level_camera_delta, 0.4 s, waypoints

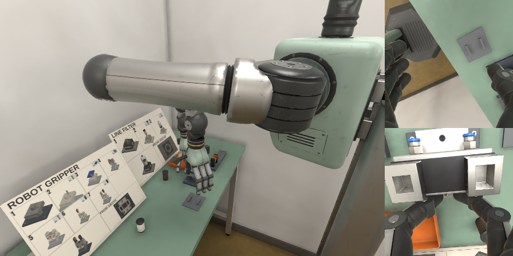R -8 620 893, 13 99 -10, -45 -3 -89, 12, tips 0 -16 145, 23 93 137, 0 13 146, -23 93 137. L 12 511 628, 0 100 0, -49 0 87, 99, tips 0 59 145, 23 -58 147, 0 -58 147, -23 -58 147. Base. Camera 714, 0 43 90, 100 0 0

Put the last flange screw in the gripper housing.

R500499500500500500506t500497500i500508493m500503500r500508494 L500500500500500500501t500500500i500500500m500500500r500500500 B500500500
